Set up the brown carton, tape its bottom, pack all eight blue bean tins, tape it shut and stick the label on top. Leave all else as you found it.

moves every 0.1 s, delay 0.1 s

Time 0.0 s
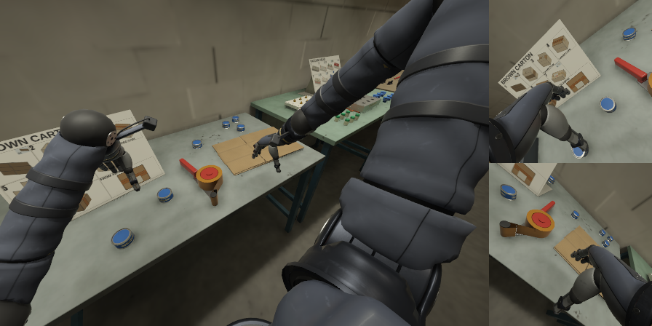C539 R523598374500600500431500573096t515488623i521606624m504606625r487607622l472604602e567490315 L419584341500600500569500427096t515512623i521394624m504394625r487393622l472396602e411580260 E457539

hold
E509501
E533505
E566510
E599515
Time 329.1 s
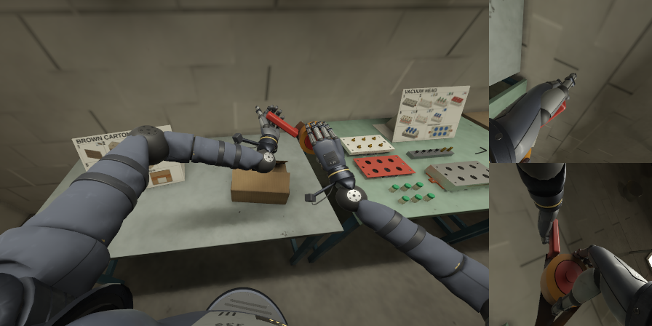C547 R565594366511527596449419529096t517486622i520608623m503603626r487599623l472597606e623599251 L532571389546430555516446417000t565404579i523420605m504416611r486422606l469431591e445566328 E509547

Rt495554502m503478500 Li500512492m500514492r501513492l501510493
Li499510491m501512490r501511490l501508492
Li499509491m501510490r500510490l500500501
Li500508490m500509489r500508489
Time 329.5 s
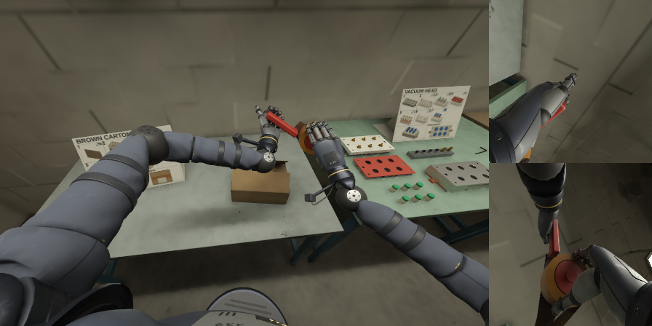C547 R564594366511527596450419529096t517486622i520608623m503603626r487599623l472597606e623599251 L532571389546430555516446417000t565404579i523435595m505433601r488438596l470442584e445566328 E509547

Li500501500m500507489r500506489
Rt494554501i499485504m503478499r504494501 Li500498502m500506489r500506489
Lm500506488r500499502
Li500501498m500501499r500501499l500502498
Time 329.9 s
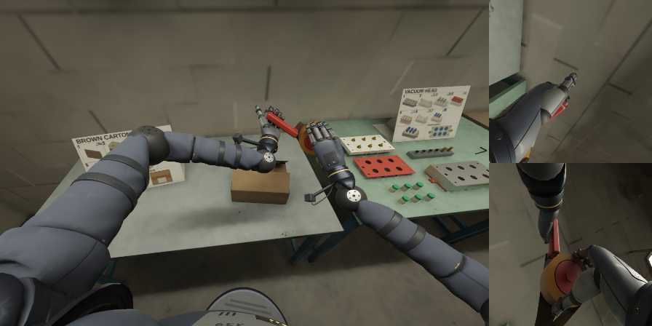C547 R565594366511527595450419529096t517486622i520608623m504603626r487598623l472597606e623599251 L532571389545429554515446417000t565404579i522440591m505444587r488447583l470441586e445566328 E509547

Lm500501498r500501498
Li500503497m500501497r500501497l500503498
Rt492554501r503495500 Li500503496r500502497l500503497
Li500503496m500502496r500502497
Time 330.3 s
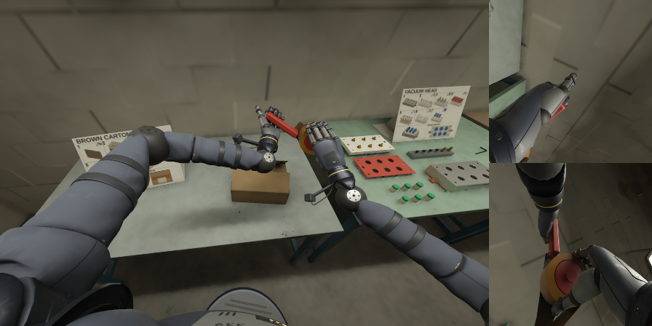C547 R565594366512528595450419530096t517486622i521608623m504603626r487599623l472597606e623599251 L532571389545429554515446417000t565404579i522440590m505446585r488448583l470443584e445566328 E509547

Li500503496l501503497
R498499499501499498500 Lm500502496r500502497
Li500502497
Li500502497m500502496r500502497
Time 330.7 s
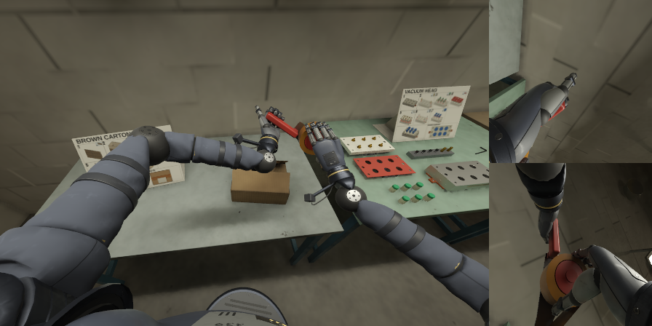C547 R564594366512528595450419530096t516486622i521608623m504603626r487599623l472597606e623600251 L532571389545429554515446417000t566404579i522443587m505447584r488449582l470445582e446566328 E509547

hold
Li501502497m500502496r500502497
hold
Li500502497r500501497
Rt491554501r503494501 Li500502497m500502496r500501497l500501499
